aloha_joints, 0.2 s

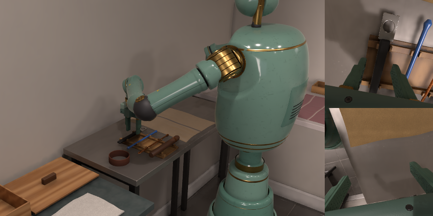R joints 69 49 -83 131 106 -112 28, 325 -176 982, 0 0 -100, 100 0 0, 110. L joints 52 42 -62 95 95 -109 -9, 458 245 901, 0 0 -100, -100 -1 0, 46. Torso joints 405. Base. Camera -624 1520 1728, 54 -74 -40, -80 -60 3
[0.902, 0.738, -1.085, 1.662, 1.656, -1.898, -0.161, 0.42, 1.206, 0.849, -1.450, 2.292, 1.853, -1.954, 0.486, 1.00, 0.405, 0.000, 0.000, 0.000]

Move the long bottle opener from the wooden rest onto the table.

[0.873, 0.721, -1.084, 1.628, 1.605, -1.855, -0.198, 0.42, 1.206, 0.850, -1.450, 2.292, 1.853, -1.954, 0.485, 1.00, 0.405, 0.000, 0.000, 0.000]
